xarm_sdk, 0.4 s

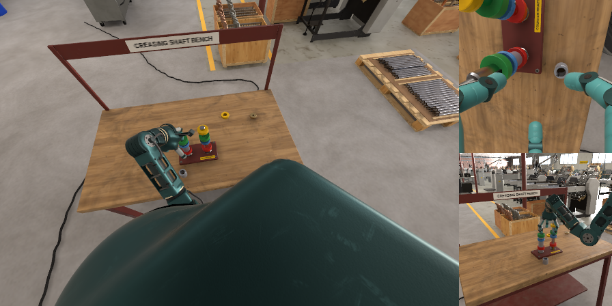R 481 -197 233, 13 -18 -98, -33 92 -21, 75, tips 0 -46 153, 40 23 153, -40 23 153. Base. Camera 71 -51 852, 31 -38 -87, -78 -63 0
arm.set_servo_cartesian([481.4, -196.7, 232.6, -167.6, 3.4, -159.4])
arm.set_gripper_position(433)
arm.move_thumb(0.0, -46.0, 152.6)
arm.move_index(39.7, 22.9, 153.0)
arm.move_middle(-39.8, 23.0, 153.0)
base.move(0.0, 0.0, 0.0)

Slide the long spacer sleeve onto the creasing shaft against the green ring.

arm.set_servo_cartesian([477.3, -170.7, 119.7, -158.1, 0.1, -164.5])
arm.set_gripper_position(427)
arm.move_thumb(0.0, -46.2, 152.5)
arm.move_index(40.4, 22.9, 152.8)
arm.move_middle(-39.3, 23.1, 153.1)
base.move(0.1, 0.0, 0.0)
